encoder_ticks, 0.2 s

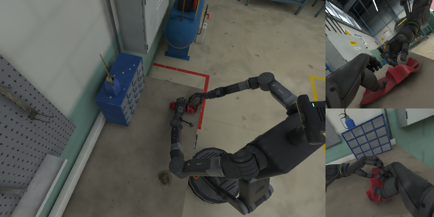R joints 76 19 -121 69 -128 -25 -86, 504 79 45, -28 82 -49, 91 40 15, 25, tips 15 27 124, 21 68 126, 4 65 125, -13 68 123, -28 70 110. L joints 35 44 -59 84 -3 12 55, 549 134 34, 50 -49 -72, -51 50 -70, 41, tips 15 -19 124, 21 -75 126, 4 -75 125, -12 -76 122, -28 -78 109. Torso joints 360. Camera 83 637 1169, 39 -27 -88, -51 -86 4
2909,2260,667,2833,587,1767,1066,25,15,27,124,21,68,126,4,65,125,-13,68,123,-28,70,110,2443,2551,1375,3003,2012,2186,2674,41,15,-19,124,21,-75,126,4,-75,125,-12,-76,122,-28,-78,109,360

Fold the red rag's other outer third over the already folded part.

2910,2259,667,2832,587,1767,1067,30,15,23,124,21,70,125,4,68,125,-12,70,122,-28,71,110,2438,2547,1377,2995,2011,2190,2670,53,15,-8,125,21,-75,126,4,-75,125,-13,-76,122,-28,-78,109,359
